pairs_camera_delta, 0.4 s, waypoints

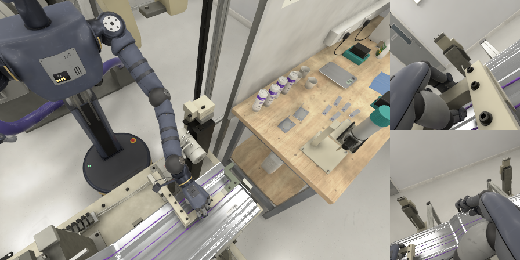R -423 68 463, 75 32 59, 10 82 -57, 96, tips 15 -12 123, 21 106 124, 4 106 125, -13 107 122, -28 104 102. L 16 325 833, 20 77 61, -59 -40 70, 11, tips 15 -32 125, 24 -59 126, 6 -56 126, -10 -40 66, -22 -39 60. Camera 1271, 7 -53 -84

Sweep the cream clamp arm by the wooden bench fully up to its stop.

R: position x=+0 y=+0 z=+0 | L: position x=+0 y=+3 z=+4 rotation rx=-0.6 ry=+0.3 rz=-0.2 grip=-11 thumb thumb_x=+4 thumb_y=-33 thumb_z=-15 index index_x=-4 index_y=+19 index_z=-7 middle middle_x=-1 middle_y=+14 middle_z=-8 ring ring_x=+0 ring_y=+0 ring_z=-3 little little_x=+1 little_y=+0 little_z=-2
